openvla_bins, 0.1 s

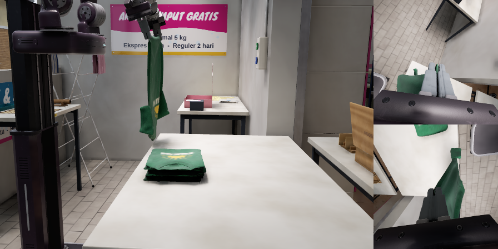R -157 -355 1404, 30 91 29, -95 27 13, 3. L -138 -428 1726, 16 61 78, 94 -34 7, 6. Base. Camera 400, 1 -98 -18

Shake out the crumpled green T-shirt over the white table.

128 128 128 128 128 128 0 129 128 128 128 128 128 10 128 128 128
